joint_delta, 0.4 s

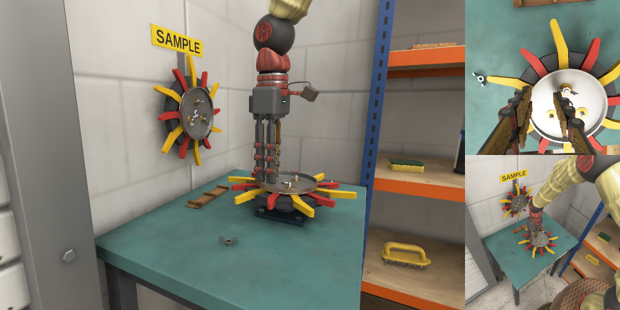R joints 16 22 36 90 0 32 -8, 565 -152 111, 0 0 -100, -14 -99 0, 34. Torso joints 317. Base. Camera 430 372 260, 39 -90 -21, -92 -39 0

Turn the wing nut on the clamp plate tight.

R530533485459504521466500 B500500500
